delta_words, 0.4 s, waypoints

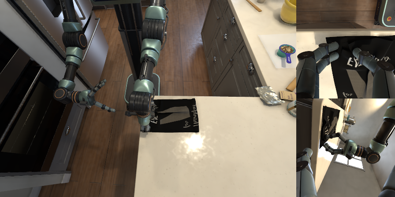R -235 556 300, 99 8 -10, 11 -94 33, 126, tips 0 -78 144, 12 104 128, -12 103 128. L -62 642 207, 0 100 1, 12 -1 99, 28, tips 0 23 145, 12 -22 146, -12 -22 146. Camera 1586, -8 88 47, 100 9 0

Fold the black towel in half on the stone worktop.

R right 0 tipaway 0t500500501i500500500m500500500 L down 6 tipaway 0t500500500i500500500m500500500
